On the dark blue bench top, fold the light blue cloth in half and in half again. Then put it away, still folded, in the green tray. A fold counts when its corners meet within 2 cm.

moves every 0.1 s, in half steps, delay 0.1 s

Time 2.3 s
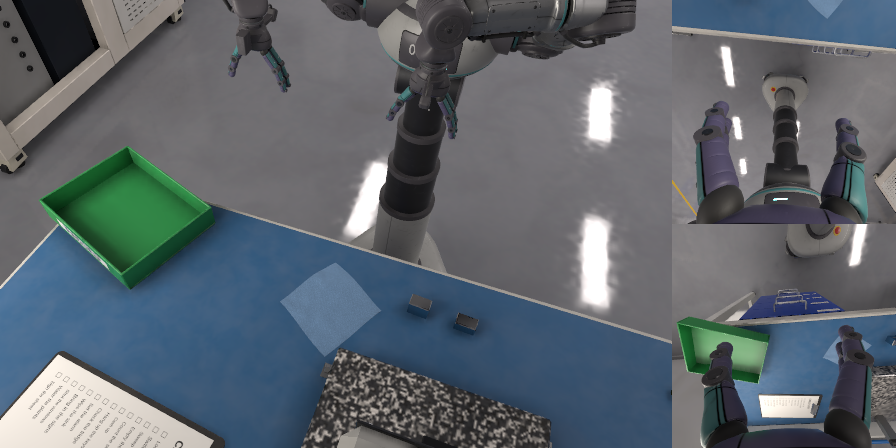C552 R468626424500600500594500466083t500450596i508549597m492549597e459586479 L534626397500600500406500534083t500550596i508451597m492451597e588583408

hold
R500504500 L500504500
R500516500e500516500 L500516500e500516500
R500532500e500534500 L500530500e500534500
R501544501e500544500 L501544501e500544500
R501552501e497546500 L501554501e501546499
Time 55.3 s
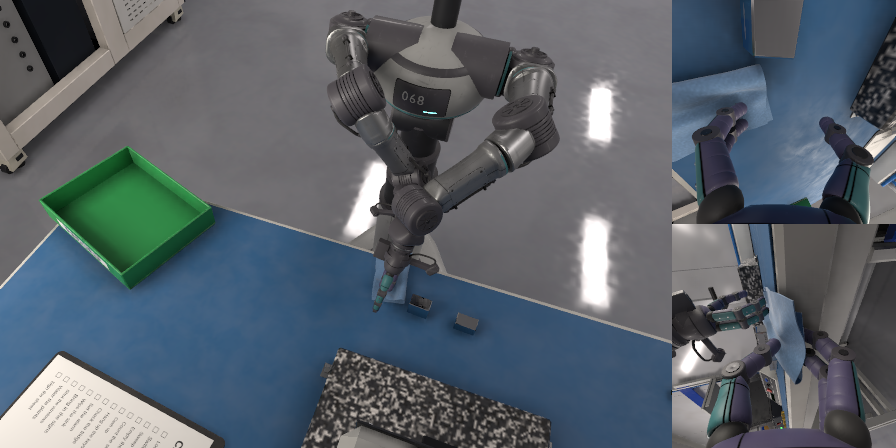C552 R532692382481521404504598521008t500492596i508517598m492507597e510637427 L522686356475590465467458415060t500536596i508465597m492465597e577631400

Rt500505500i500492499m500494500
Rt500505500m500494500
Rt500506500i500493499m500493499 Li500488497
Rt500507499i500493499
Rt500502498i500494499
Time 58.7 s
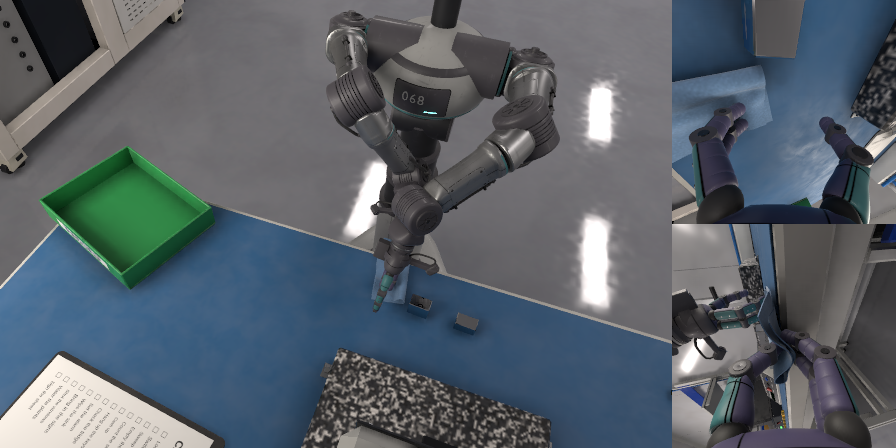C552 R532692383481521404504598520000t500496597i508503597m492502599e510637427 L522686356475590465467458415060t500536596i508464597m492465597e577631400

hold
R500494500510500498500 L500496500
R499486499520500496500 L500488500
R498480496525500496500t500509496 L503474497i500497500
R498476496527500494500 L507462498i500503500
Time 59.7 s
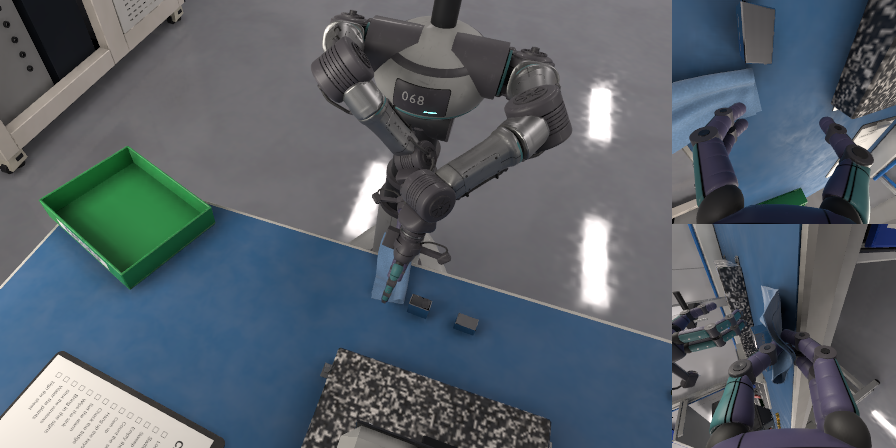C552 R532686383483547413510589546000t500495597i508503597m492502599e504626430 L525676355475590465467458416060t500536596i508464597m492465597e580626401

hold
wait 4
R501496508508500499500 L521480503503508500500
R501492517515500498500 L544460504504516498500
R503488524521500494500 L561448506505520497500
R503488527524500494500e478476513 L570446508507522495500
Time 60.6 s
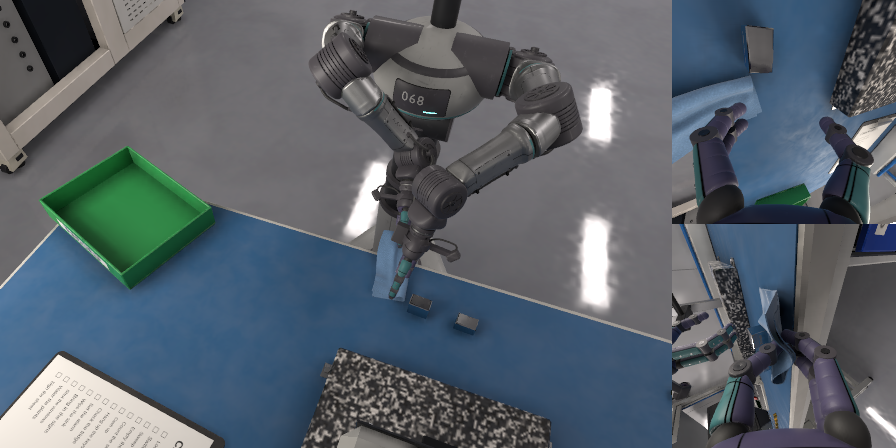C552 R532686384483552416510586551000t500495597i508503597m492502599e502623431 L529672355474591467462459417060t500536596i508464597m492465597e585624400

R502486525525500496500e480478514 L583448515510526495500
R503486524524500494500 L598450519510530495500e587476516
R503488521521500494500 L609450524509534492500e591482521
R501492517517500496500 L612454527508534491500
R501496511 L601462525508530491500
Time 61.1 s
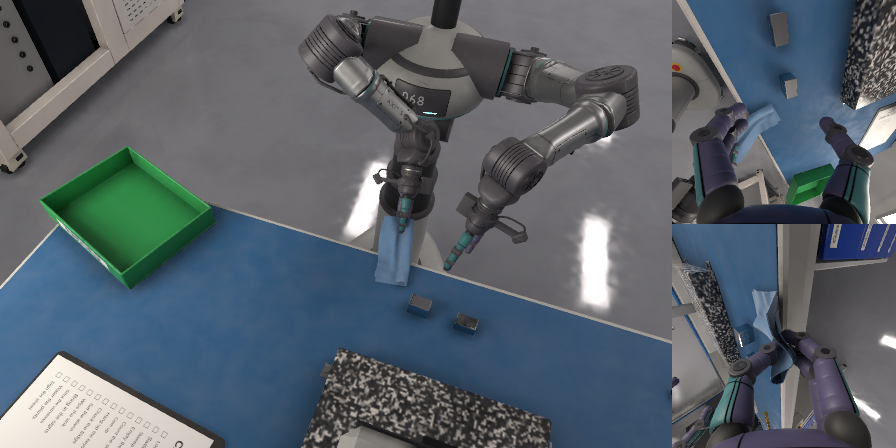C552 R533683391486568428514574566000t500495597i508503597m492502599e498618434 L549660359471594480443466425060t500536596i508464597m492465597e607618404

L581468521508526494500
L546482511504516496500
L516494506
L501500501
hold
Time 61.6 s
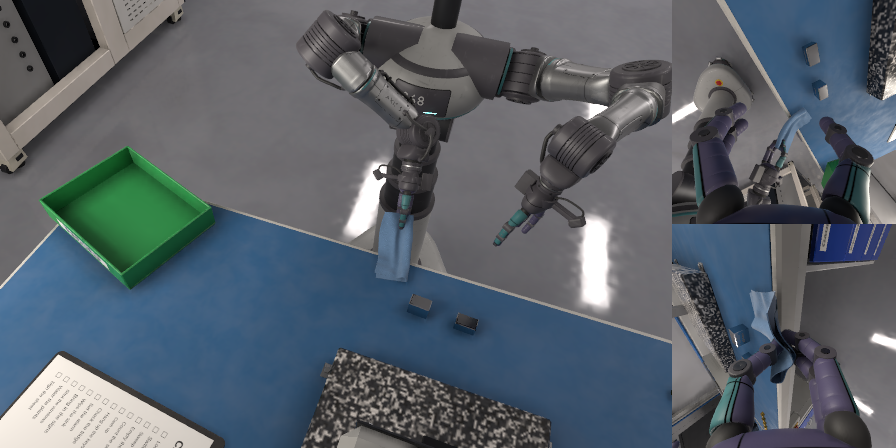C552 R533682392486572432515570570000t500495597i508503597m492502599e497617435 L570652365474596491426474438060t500536596i508464597m492465597e619618408

hold
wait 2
R501496501508500499500
R500492503517500496500
R500490503522500496500
R501492501527500494500
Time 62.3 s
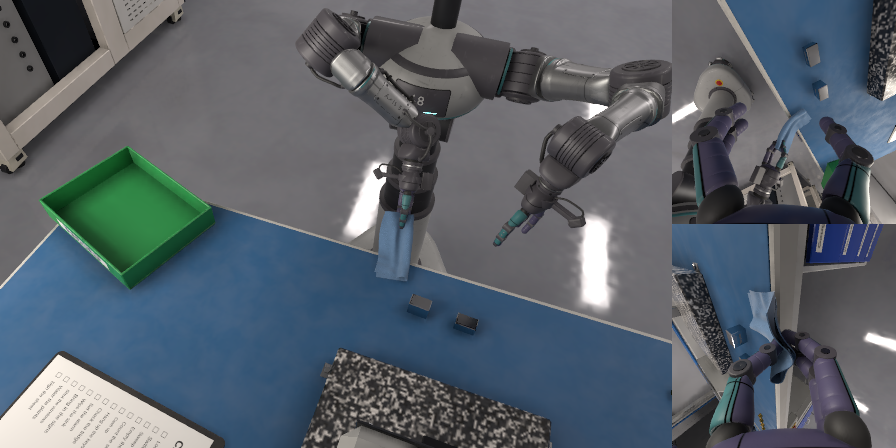C552 R533682393487576436515565574000t500495597i508503597m492502599e497616435 L570652364474596491426474437060t500536596i508464597m492465597e619618408

R501494496528500493500
R498496487528498493500
R496496478531498492500
R495496469531500492500
R494498468531500492500
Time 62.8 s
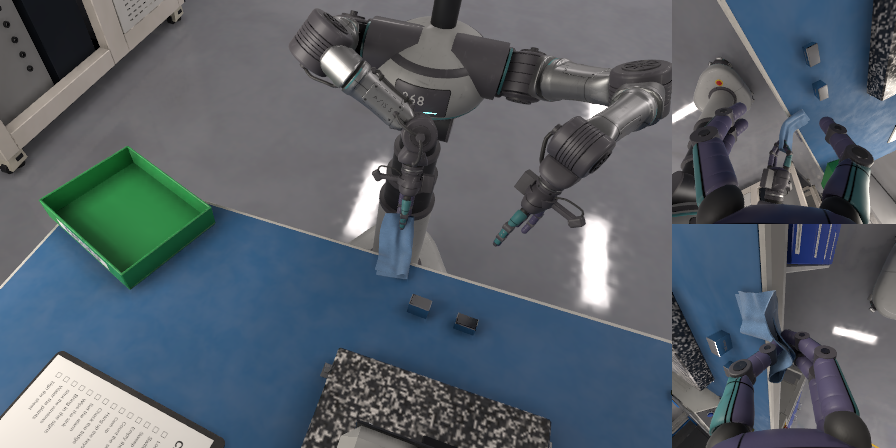C552 R533681391492590458518543588000t500495597i508503597m492502599e494617435 L569652364474596491426474437060t500536596i508464597m492465597e619618408

R495498469529498491500
R494502471528498490500
R495508472528498490500
R495512472525500490500
R494514473522500490500
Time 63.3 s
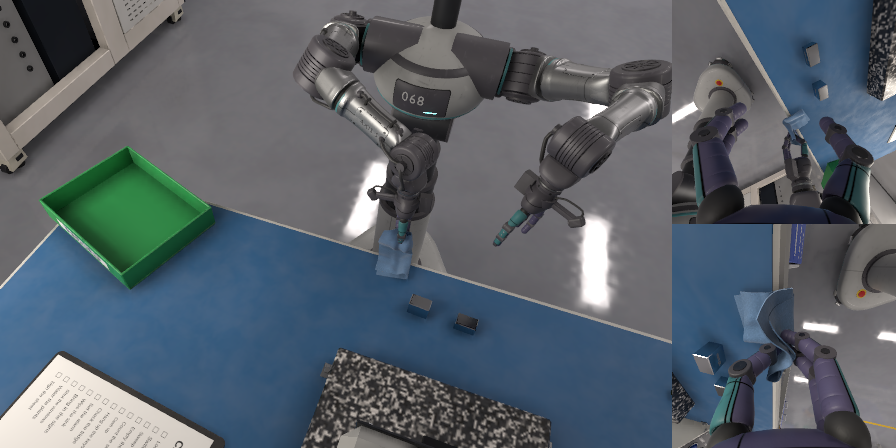C552 R532681383500599484520516597000t500495597i508503597m492502599e496627431 L569652364474596491426474437060t500536596i508464597m492465597e619618408

R494514476519500490500
R496512483517500493500
R498508490510500495500
hold
hold
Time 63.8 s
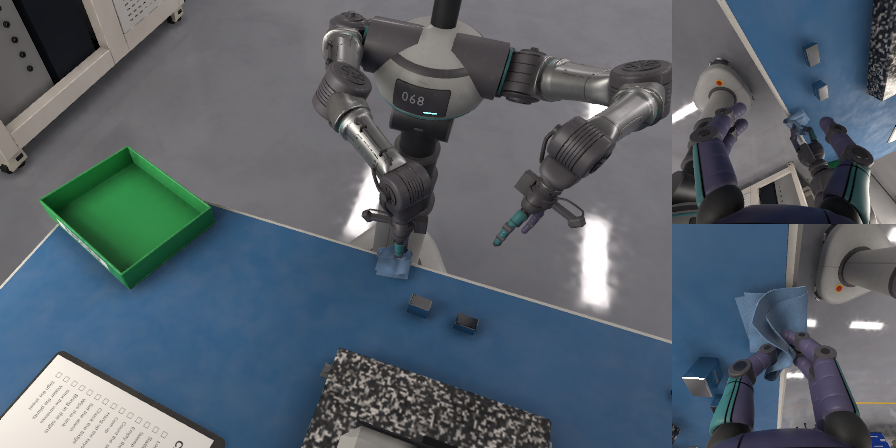C552 R531685378507600500520498598000t500495597i508503597m492502599e504636427 L570652364474596491426474437060t500536596i508464597m492465597e619618408

hold
R500504497503500500500
R497508495505500497500
R498510493505500497500
R500508494505500497500
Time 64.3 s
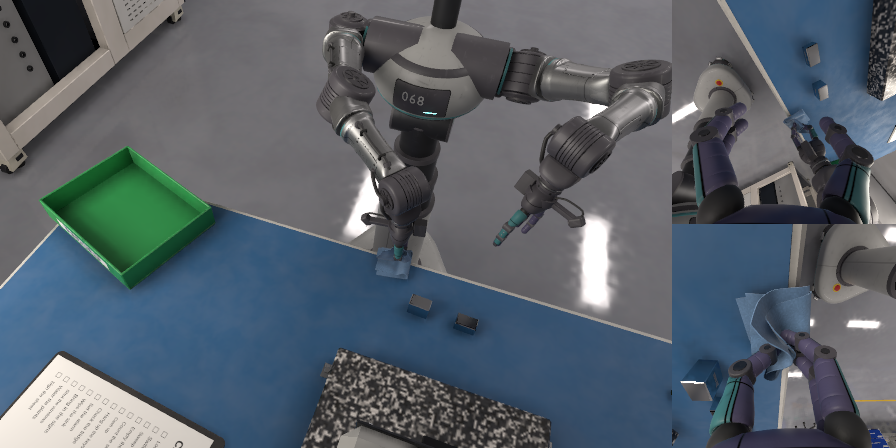C552 R531685377508600502520497598000t500495597i508503597m492502599e506638427 L569652364474596491426474437060t500536596i508464597m492465597e619618408

R500504497
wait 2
Rt500508496
Rt500501498i500501499m500499498
Rt500487500i500514501m500514500
Rt500478500i500523500m500524499
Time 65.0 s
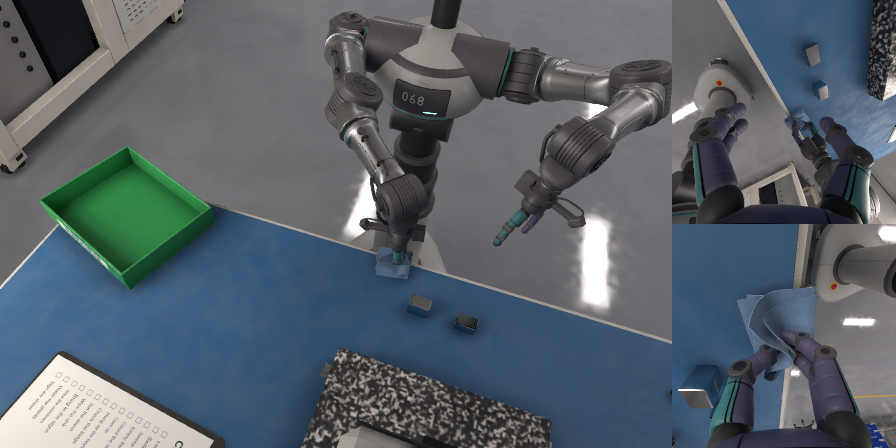C552 R531687376510599505520493598000t500495597i508503597m492502599e509641427 L569652364474596491426474437060t500536596i508464597m492465597e619618408

Rt500478500i500522500m500524499
Rt500487499m500516498
Rm500507499
hold
Rt500499500
